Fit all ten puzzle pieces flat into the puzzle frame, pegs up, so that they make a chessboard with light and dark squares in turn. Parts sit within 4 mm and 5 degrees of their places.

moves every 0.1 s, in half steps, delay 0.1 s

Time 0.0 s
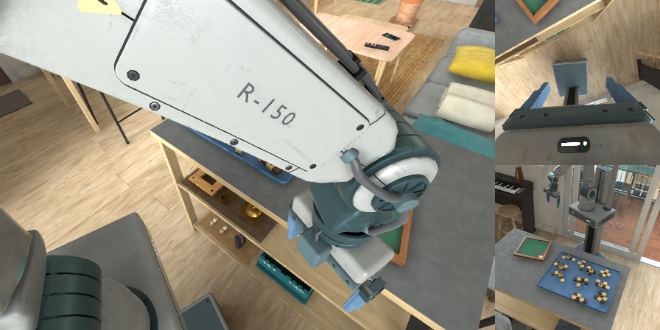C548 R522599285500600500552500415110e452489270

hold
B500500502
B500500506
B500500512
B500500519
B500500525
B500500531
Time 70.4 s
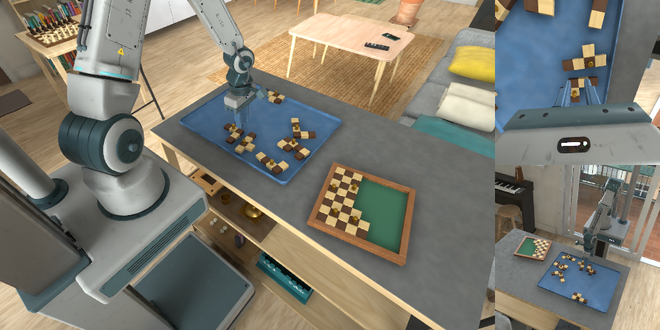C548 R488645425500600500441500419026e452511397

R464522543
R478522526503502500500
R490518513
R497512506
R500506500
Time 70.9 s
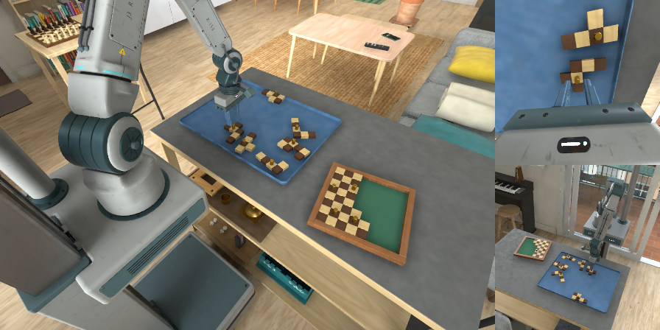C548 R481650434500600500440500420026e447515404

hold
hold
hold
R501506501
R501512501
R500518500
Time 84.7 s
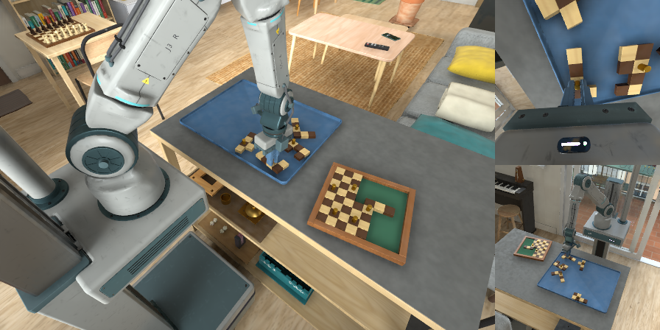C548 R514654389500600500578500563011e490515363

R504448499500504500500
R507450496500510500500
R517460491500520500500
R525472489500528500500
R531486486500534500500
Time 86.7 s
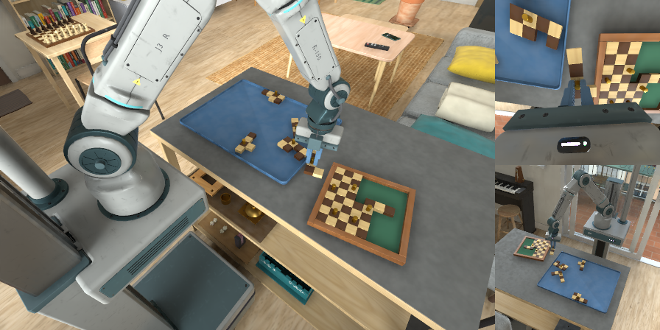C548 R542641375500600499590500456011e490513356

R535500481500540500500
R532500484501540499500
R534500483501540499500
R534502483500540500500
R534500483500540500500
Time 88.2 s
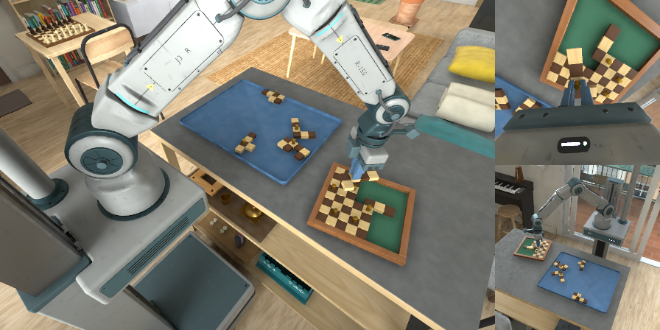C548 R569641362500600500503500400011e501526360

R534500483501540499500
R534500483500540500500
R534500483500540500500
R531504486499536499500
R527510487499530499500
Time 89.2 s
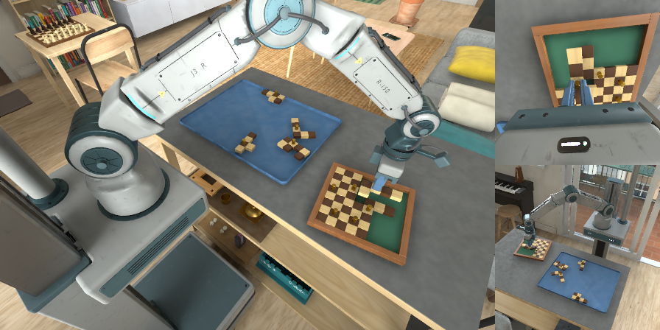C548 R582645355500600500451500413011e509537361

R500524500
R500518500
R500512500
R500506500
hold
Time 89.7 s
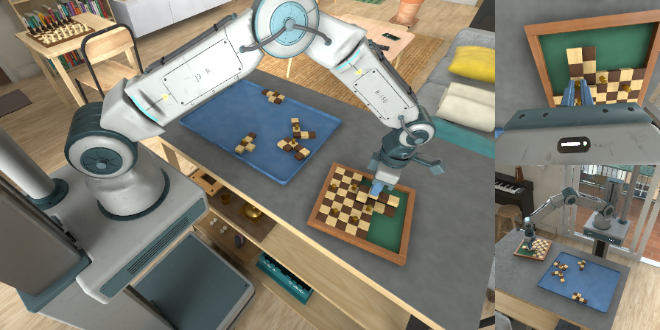C548 R582651355500600500451500413011e511541361

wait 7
R499500501
hold
R499502501
R500504500
R500506500
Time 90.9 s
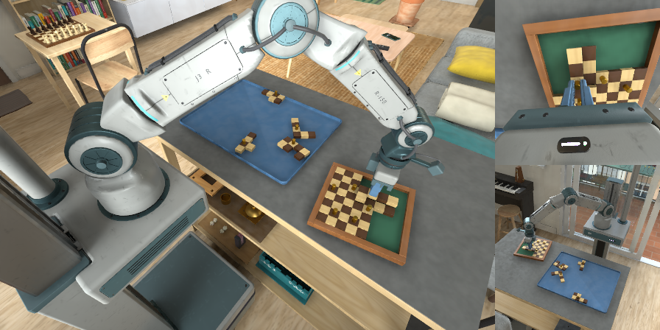C548 R582652355500600500451500413011e511541361

R500506500
R500504500
hold
R500500500
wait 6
R500502500
R499506499
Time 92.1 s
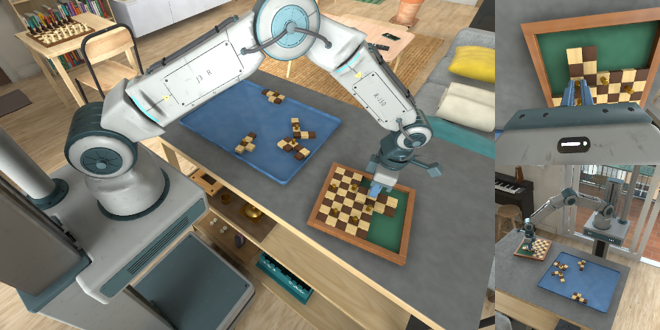C548 R582653355500600500451500413011e511542361

R499508499
R500508500
R500506500
R500504500
R500502500
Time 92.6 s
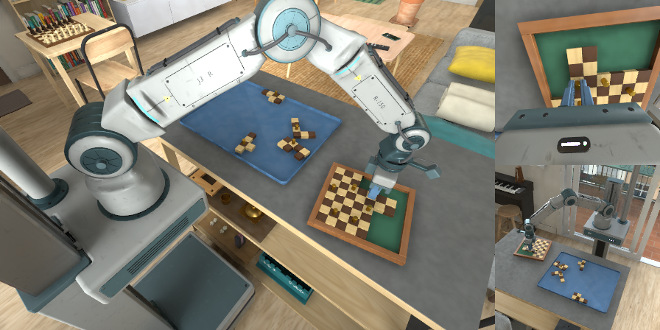C548 R582655355500600500451500413011e512543361

hold
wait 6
R500502500500500500516
hold
hold
hold
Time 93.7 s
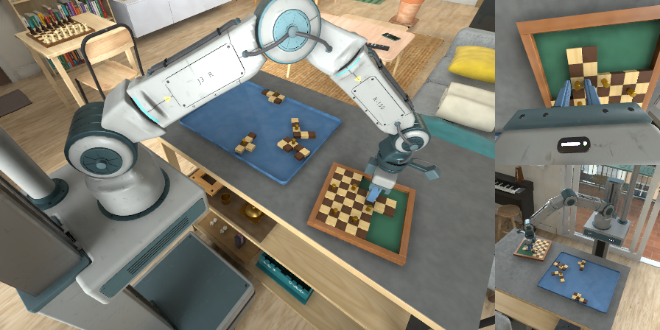C548 R582655355500600500451500413027e512543361

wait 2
R500492500
R500484500
R500472500
R499466501
R494460511500498500500
R489460526500492500500
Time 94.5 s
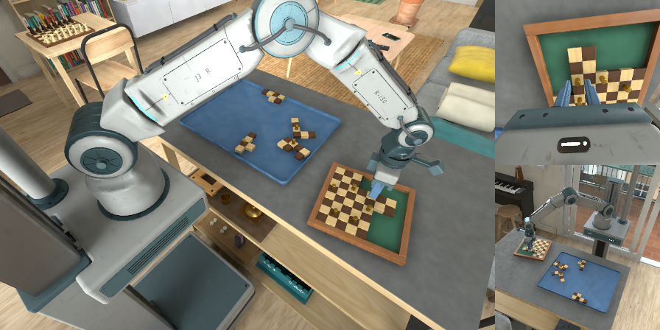C548 R582650355500600500451500413027e510540361

R479468550500484500500
R469480568500478500500
R462490587500474500500
R458496594500472500500
R458500596499470501500
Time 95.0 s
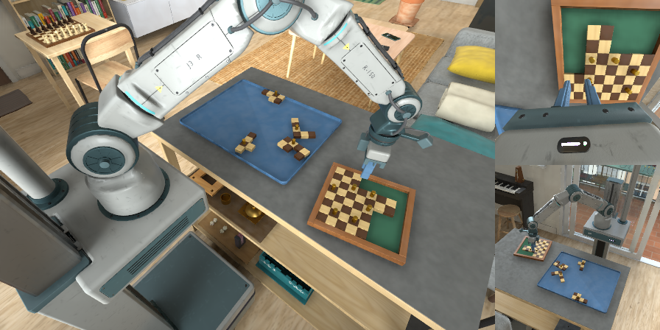C548 R576643369500600500464500407027e504533367

R458500596499468501500
R458500596500468500500
R458500596500470500500
R458498596500470500500
R460498598500470500500
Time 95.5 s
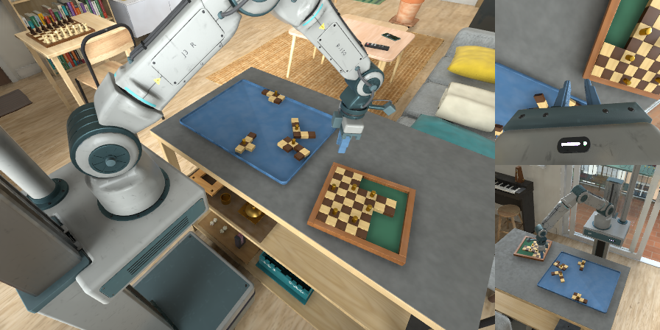C548 R565643394500600500491500400027e497530378

R458498596501470501500
R457500595501470501500
R457502595500468500500
R455502599500468500500
R458502599500470500500
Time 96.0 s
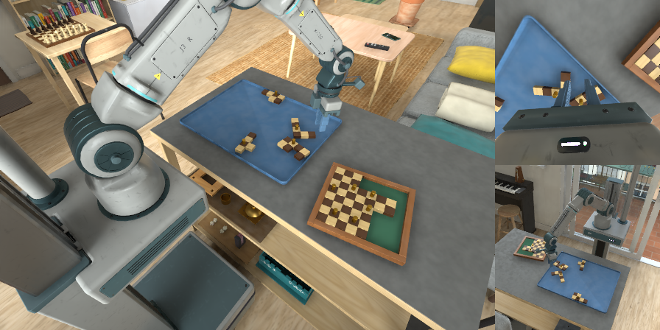C548 R554643419500600500519500402027e491530388

R460502598500470500500
R460502595500470500500
R458500596500470500500
R458500596500470500500
R460500598500468500500
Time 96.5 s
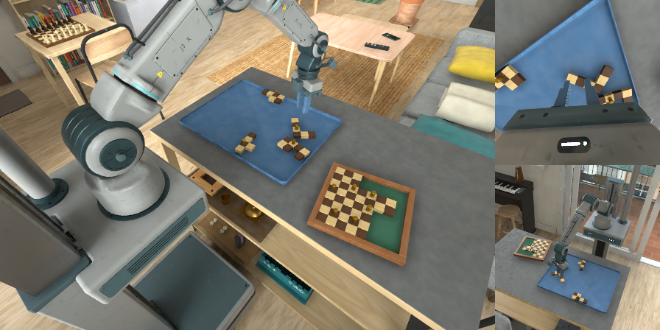C548 R543643444500600499545500411027e486535398

R460500598503468500500
R460502598503470500500
R460504595500470500500
R457508595500470500500
R462516587500472500500
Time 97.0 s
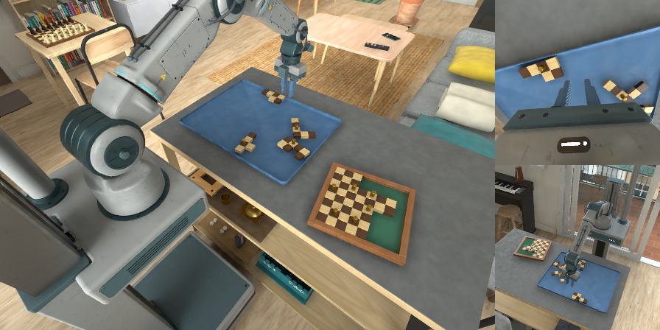C548 R532644469500600500568500427027e482545409

R467520574500476500500
R478524554500484500500
R486522534501490499500
R494518514
R499512504
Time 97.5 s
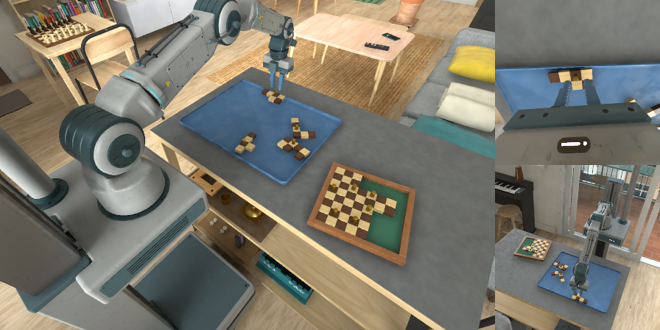C548 R524649486500600499580500440027e479560417

R500506500
hold
hold
hold
R500506500500498500500
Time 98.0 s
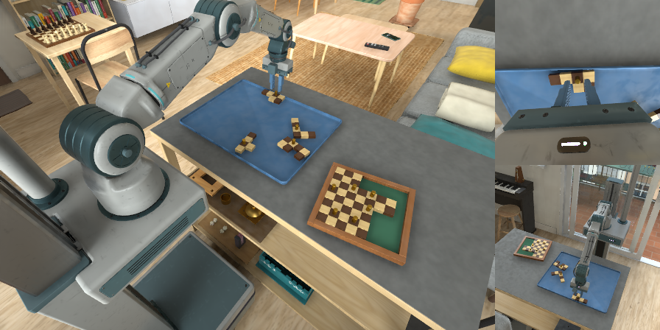C548 R524650487500600500580500441027e479561418

R500512500
R500518500
R501522501
R501520499
R501516499
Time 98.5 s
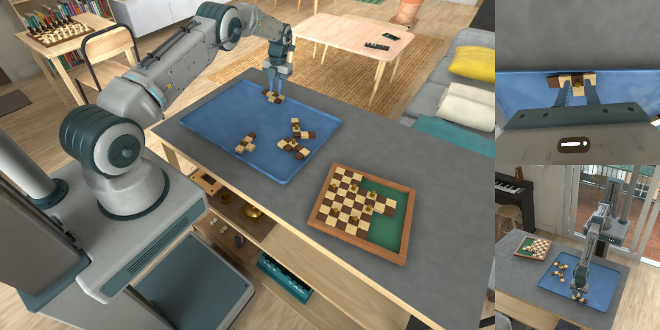C548 R524654487500600500581500441027e479563418

R500508500
R500506500
hold
R499502499500500500474
R500500500
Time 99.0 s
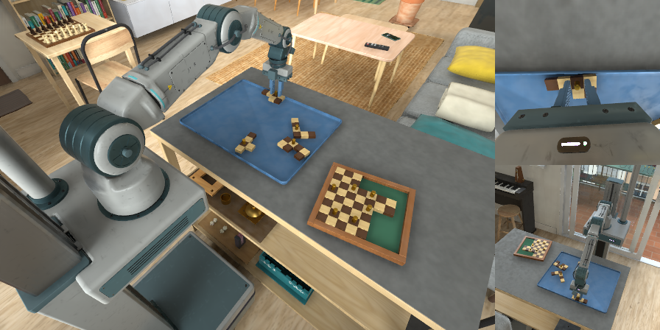C548 R524656487500600500581500441027e479564418

hold
hold
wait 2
R500490500
R499478499
R499462499
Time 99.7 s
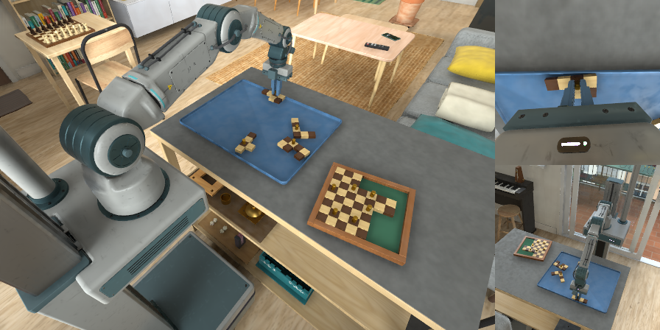C548 R524655487500600500581500441011e479564418

R501454499500502500500
R504448493500506500500
R508450483499510501500
R515458470499520501500
R521472459500528500500
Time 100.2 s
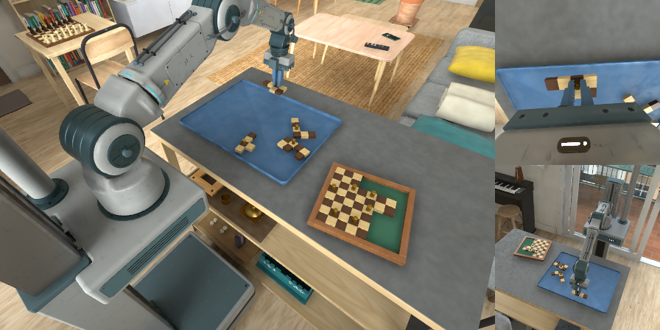C548 R525643484500600500578500437011e478556416

R524486450500534500500
R525494446500536500500
R528500443500538500500
R528498440500540500500
R526498442500540500500
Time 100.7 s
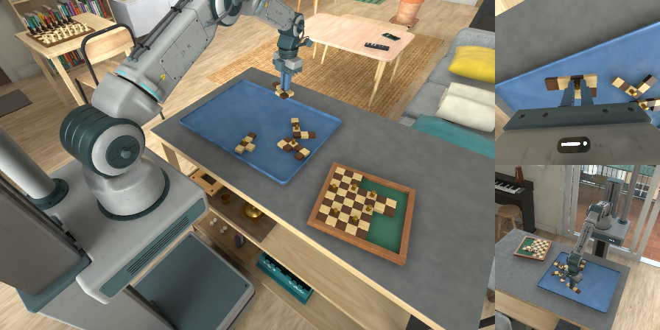C548 R532641471500600500554500416011e480546411

R526500442500540500500
R526500442500540500500
R528500440500540500500
R526498442500538500500
R529500442499538501500
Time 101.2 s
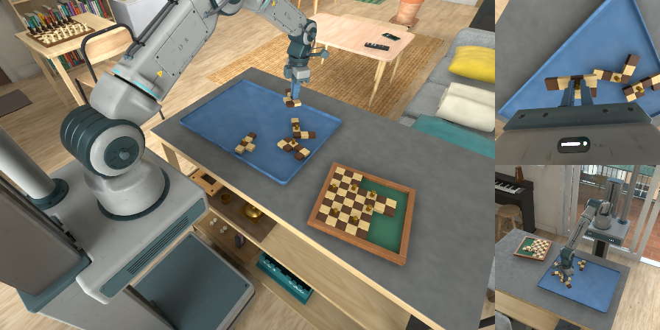C548 R539641456500600500521500402011e482539405

R528500443499540501500
R528500443500540500500
R526500442500538500500
R528498440500538500500
R528498443500540500500
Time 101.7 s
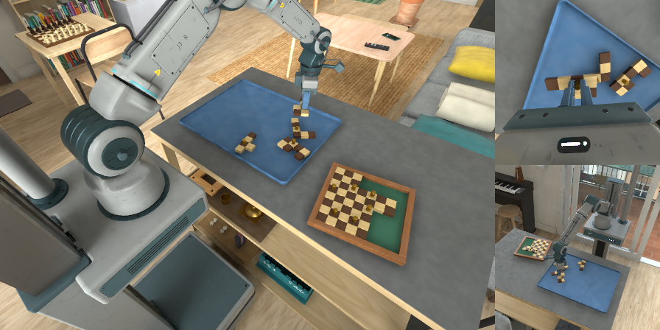C548 R546641441500600500486500401011e484535400

R526500442499540499500
R526500442500540500500
R528500440500538500500
R528500443500538500500
R526500442500540500500
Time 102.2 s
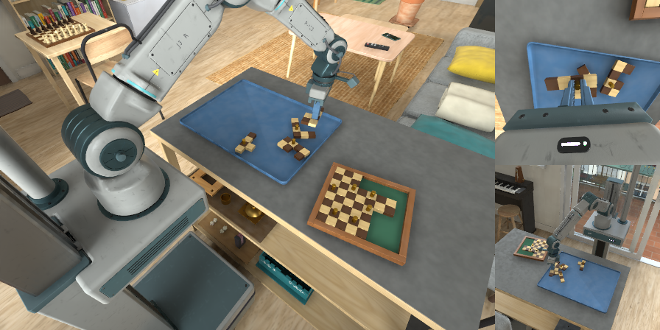C548 R554641426500600500452500412011e487533396

R526498445500540500500
R529498442500540500500
R529500442500538500500
R528500440500538500500
R526500442500540500500
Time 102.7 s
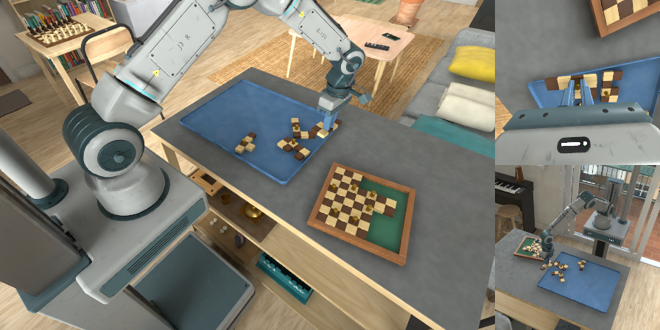C548 R561641411500600500424500435011e490533392

R526500442500540500500
R528500443500540500500
R526498442499538499500
R526498442500538500500
R528500440500540500500
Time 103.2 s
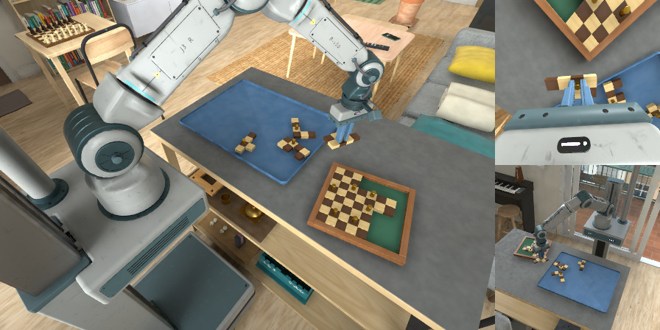C548 R568641396500600500406500465011e494534387

R529502442500540500500
R528500443500540500500
R526500445500538500500
R526500442500538500500
R526500442500540500500
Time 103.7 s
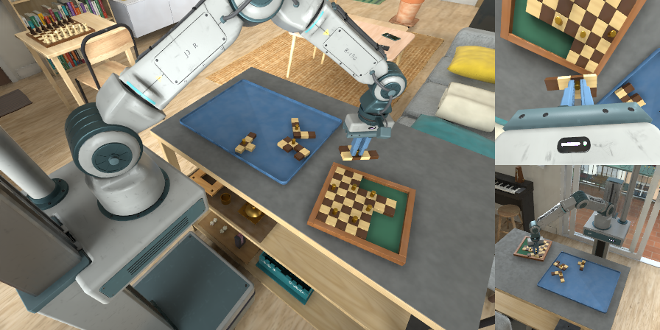C548 R575641381500600500400500500011e499537383

R528498443499540499500
R526500442499540499500
R526500442500538500500
R525504446500534500500
R521510456500530500500
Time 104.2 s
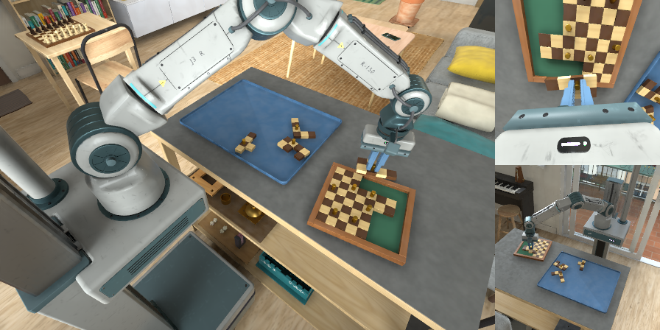C548 R582641366500600500406500535011e505541377

R515516470500522500500
R510520482500514500500
R504526490
R501528499
R499528501
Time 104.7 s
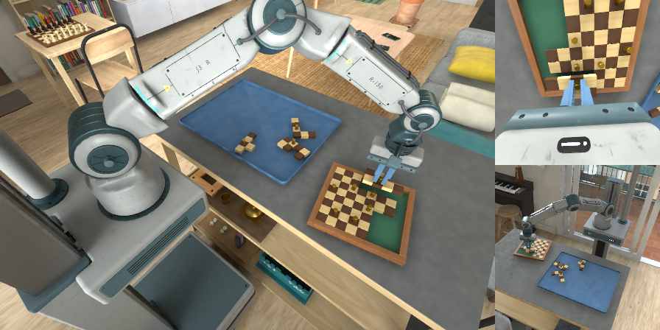C548 R585646360500600500412500548011e509546374

R499524501
R500518500
R500512500
R500506500
hold
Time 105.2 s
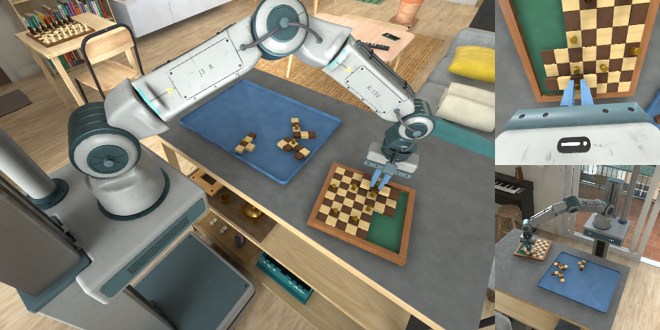C548 R585651361500600500412500548011e510549374

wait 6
R500500500500502500500
hold
R500502500
R500504500
R500506500
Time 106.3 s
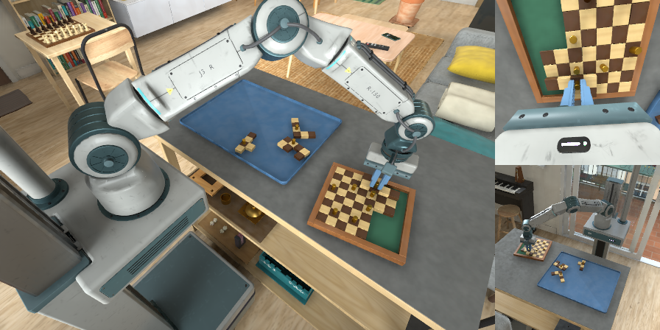C548 R585652361500600500413500549011e510549374

R500506500
hold
hold
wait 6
R500504500
R500506500
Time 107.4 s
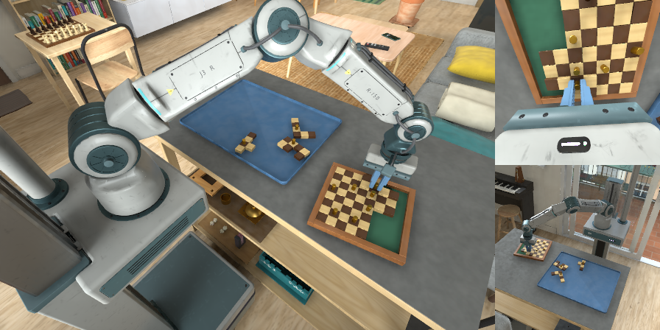C548 R585653361500600500413500548011e510550374

R499508501
R499508501
R499508501
R500506500
hold
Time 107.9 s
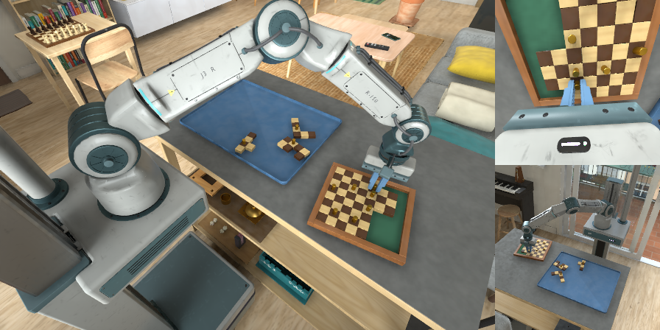C548 R585655361500600500413500548011e511551375

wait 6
R500502500500500500515
hold
hold
hold
hold
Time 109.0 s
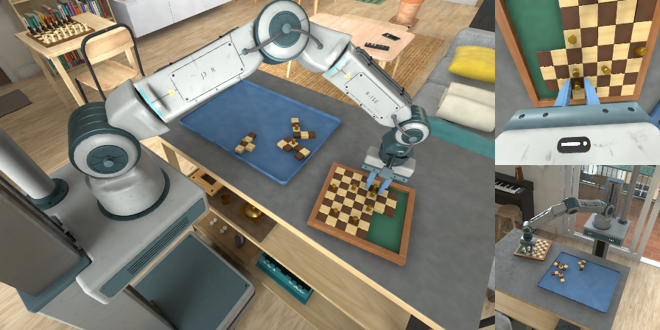C548 R585655361500600500413500548026e511551374

hold
R500492500
R499484499
R499472499
R499464501
R494460511500498500500
R486462523500496500500
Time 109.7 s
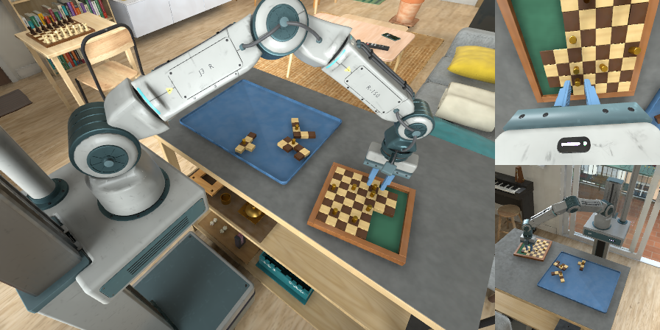C548 R585650361500600500413500548026e510548374

R472468543500492500500
R459478558500488500500
R451490572500484500500
R447496580500484500500
R445500584500484500500
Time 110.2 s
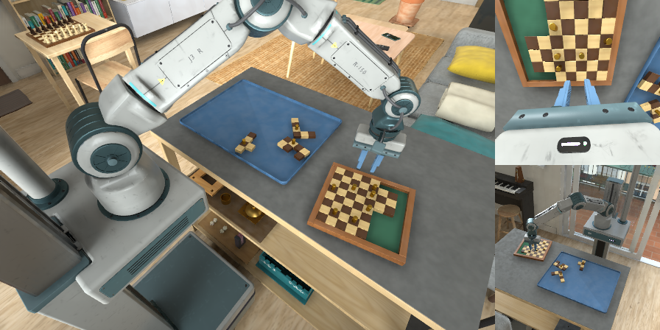C548 R577643373500600500409500541026e502539381

R445498584500484500500
R445498584499484501500
R445500584499484501500
R445500584500484500500
R445500584501484501500
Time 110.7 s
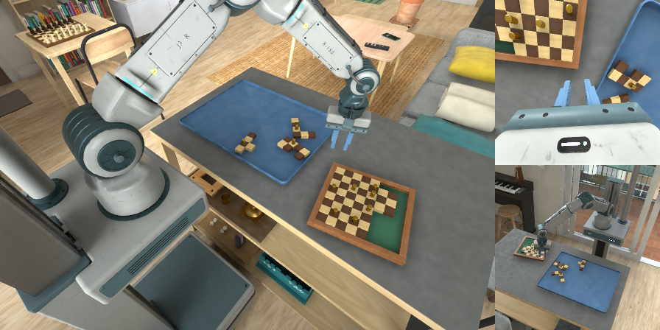C548 R563643394500600500404500527026e491534392

R447500582501484501500
R445502584500484500500
R445504584500484500500
R445508584500484500500
R452516574500484500500
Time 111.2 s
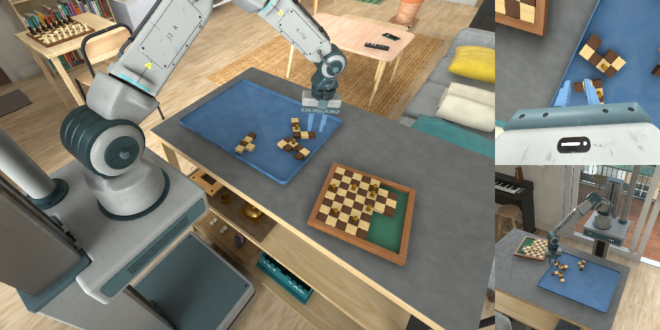C548 R548643416500600500401500513026e480531401

R458522565500486500500
R469524545500490500500
R480522528
R493518513
R499512504
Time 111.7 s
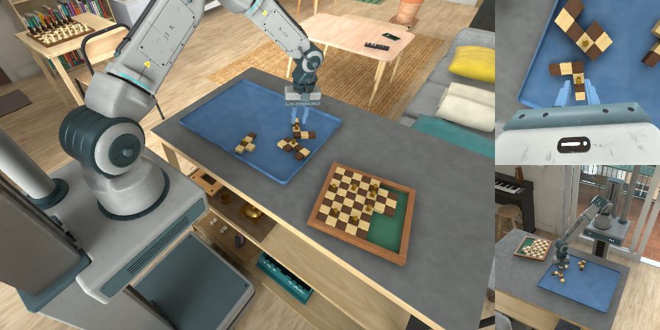C548 R539649430500600500400500503026e475534407

R500506500
hold
hold
R501506499
R501512499
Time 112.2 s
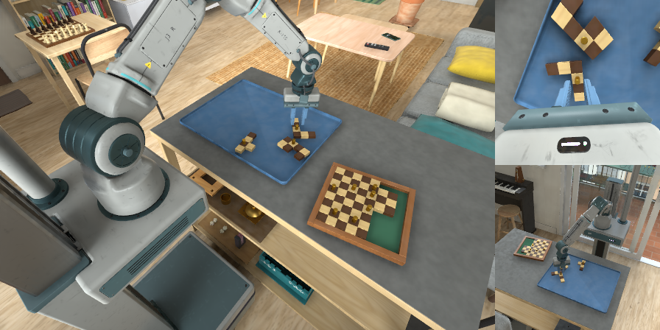C548 R538650431500600500400500503026e475535408

R500520500
R500522500
R500520500
R500514500
R500510500
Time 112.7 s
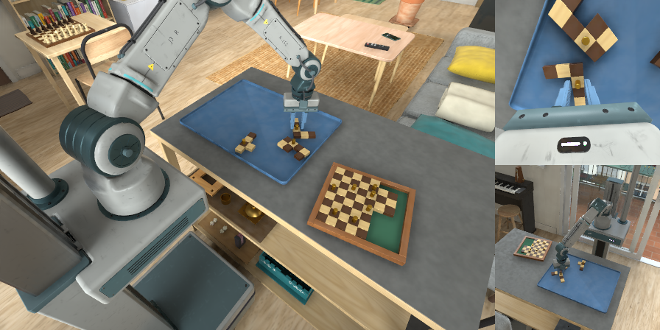C548 R539655431500600500400500503026e476538409

hold
R500502500
R500500500500500500475
hold
hold
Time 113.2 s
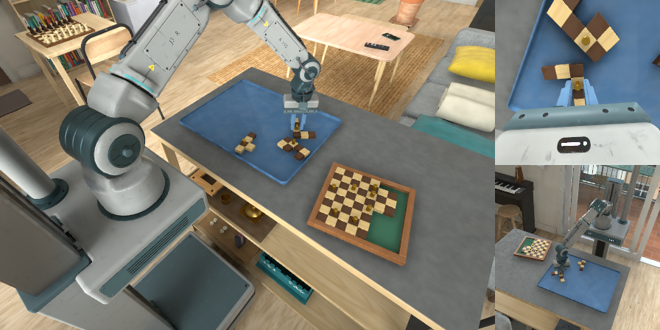C548 R539656431500600500400500503011e477539409

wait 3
R500490500
R500480500
R499464499
R499456499500498500500
R504448496500494500500
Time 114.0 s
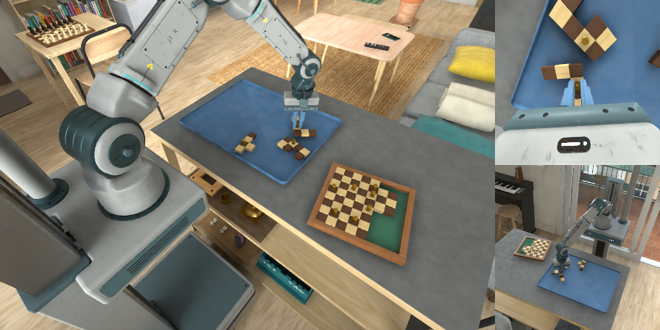C548 R539653431500600500400500503011e476537408

R508450489500490500500
R518458479500482500500
R524472470500474500500
R528486466500466500500
R529494462500462500500
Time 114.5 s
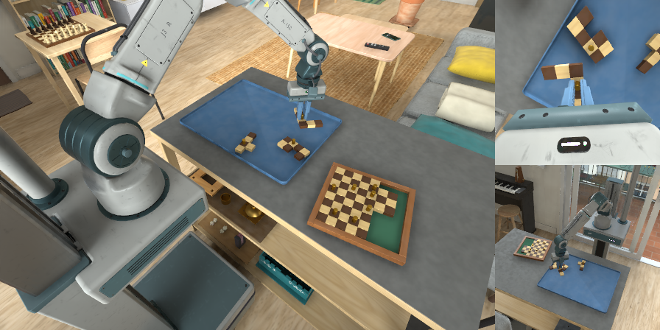C548 R542641427500600500400500490011e475530403

R531498460500462500500
R531498460500462500500
R531500460500462500500
R531500460500462500500
R532500459500462500500
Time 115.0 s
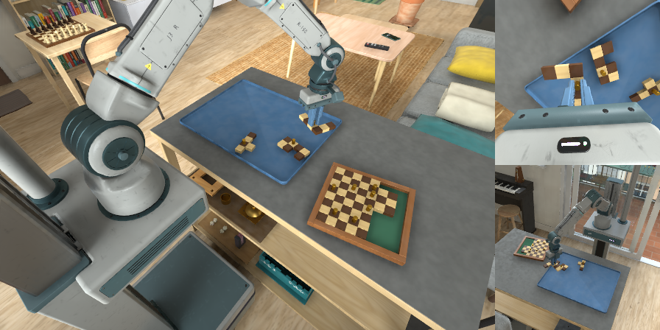C548 R550641417500600500410500457011e483529396

R532500459500462500500
R532500459500462500500
R531500460500462500500
R531500460500462500500
R531500460500462500500
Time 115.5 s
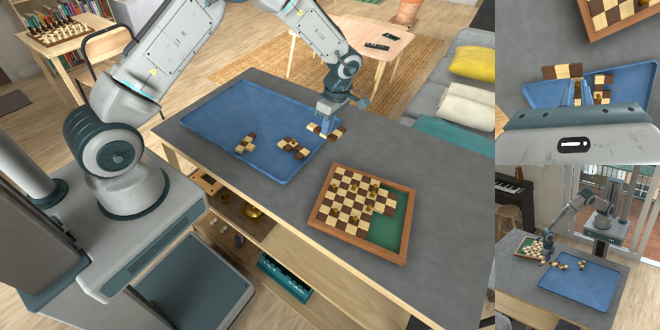C548 R558641406500600500430500429011e490529388

R532500459500462500500
R534500460500462500500
R532500459500462500500
R531498460500462500500
R531500460500462500500
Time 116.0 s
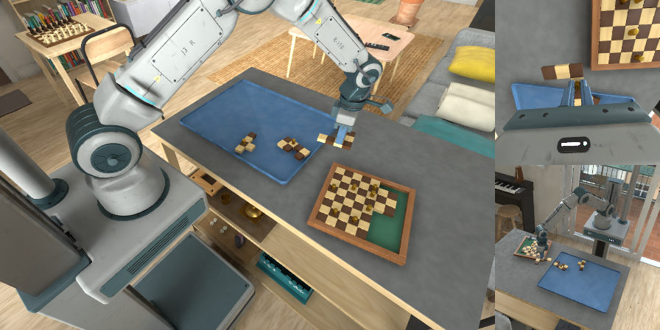C548 R567641396500600500458500409011e497531379

R532500462500462500500
R532500459500462500500
R532498459500462500500
R532498459500462500500
R532498462500462500500
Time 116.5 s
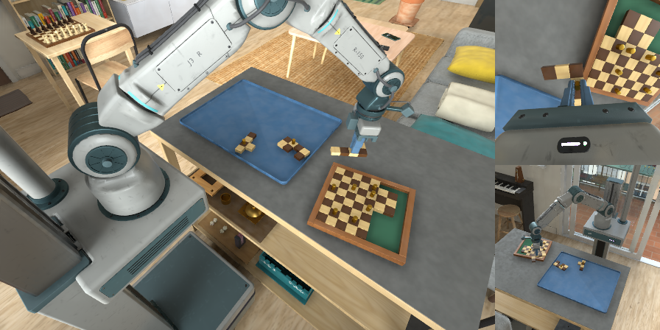C548 R575641385500600500491500400011e503534370

R532500459499462499500
R532500459500462500500
R531500460501462499500
R531500460501462499500
R531498460500462500500
